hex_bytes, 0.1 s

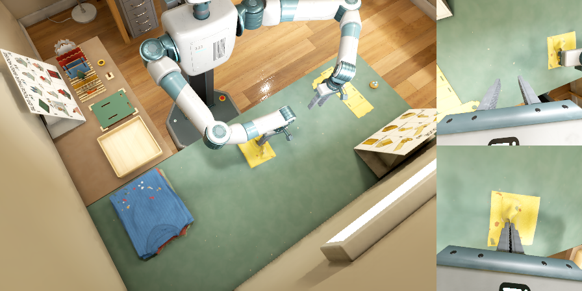R 232 1418 552, -31 94 -14, -86 -34 -39, 2. L 488 1279 698, -16 98 -7, -91 -17 -38, 50. Base. Camera 1452, 1 94 35, 100 -1 0

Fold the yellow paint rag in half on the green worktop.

80980280F800800800FEC8008008008008008009C9800800800
